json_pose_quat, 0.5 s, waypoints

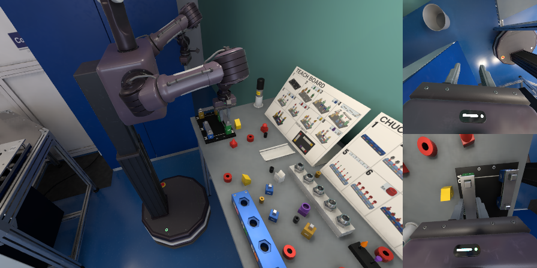R 420 -9 85, 0 0 -100, -100 -2 0, 27. L 322 534 142, -1 0 -100, -43 -90 0, 46. Base. Camera 180 -795 707, 10 74 -66, 97 -22 -11
{"right": {"position": [0.420, -0.009, 0.085], "rotation": [0.000, 0.715, -0.699, 0.002], "gripper": 0.027}, "left": {"position": [0.322, 0.534, 0.142], "rotation": [0.001, 0.975, -0.222, -0.005], "gripper": 0.046}, "base": [0.000, 0.000, 0.000]}

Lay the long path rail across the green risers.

{"right": {"position": [0.420, -0.010, 0.085], "rotation": [0.005, 0.715, -0.699, 0.002], "gripper": 0.044}, "left": {"position": [0.323, 0.534, 0.142]}}
